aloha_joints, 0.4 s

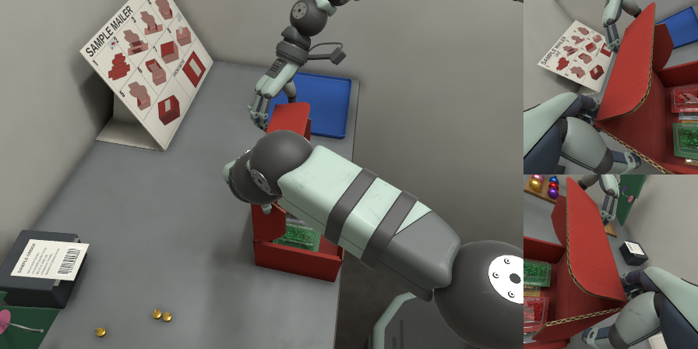R joints 100 31 66 72 35 -24 -79, 602 -110 962, -15 15 -98, 68 73 0, 52, tips 13 8 105, 18 73 105, 4 73 105, -11 73 102. L joints 83 29 103 64 62 -10 -100, 603 97 965, -15 -14 -98, -67 75 -1, 53, tips 14 -8 105, 17 -73 106, 4 -73 106, -11 -73 102. Torso joints 770. Base. Camera 508 538 1504, 13 -67 -73, -98 -21 2
[1.455, 0.509, 1.791, 1.117, 1.074, -0.170, -1.740, 0.65, 0.014, -0.008, 0.105, 0.017, -0.073, 0.106, 0.004, -0.073, 0.106, -0.011, -0.073, 0.102, 1.746, 0.546, 1.155, 1.260, 0.608, -0.418, -1.374, 0.65, 0.013, 0.008, 0.105, 0.018, 0.073, 0.105, 0.004, 0.073, 0.105, -0.011, 0.073, 0.102, 0.770, 0.000, 0.000, 0.000]

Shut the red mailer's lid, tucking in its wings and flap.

[1.415, 0.544, 1.838, 1.184, 1.068, -0.123, -1.668, 0.80, 0.013, -0.002, 0.105, 0.017, -0.077, 0.106, 0.004, -0.077, 0.106, -0.011, -0.077, 0.102, 1.740, 0.579, 1.171, 1.307, 0.605, -0.385, -1.325, 0.76, 0.013, 0.002, 0.105, 0.018, 0.075, 0.105, 0.004, 0.076, 0.105, -0.010, 0.076, 0.102, 0.772, 0.000, 0.000, 0.000]
